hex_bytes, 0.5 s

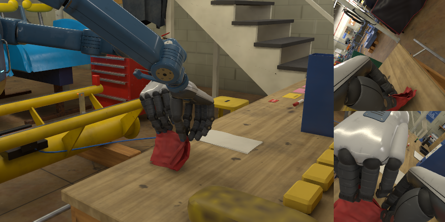R 61 377 1039, 1 100 2, 60 -2 80, 0, tips 22 49 175, 29 70 178, 5 66 177, -18 70 172, -39 73 155. L -21 374 1098, 21 95 -24, 61 7 79, 0, tips 19 -56 177, 30 -73 179, 5 -73 178, -18 -70 173, -39 -73 155. Camera 1345, 0 28 96, 100 1 0

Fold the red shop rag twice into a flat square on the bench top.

81D6DA6C6800800800FFF8008008008008008008008008008008008008008008007C16C66E4800800800FF17F983681F8027F680B800800800800800800800800800
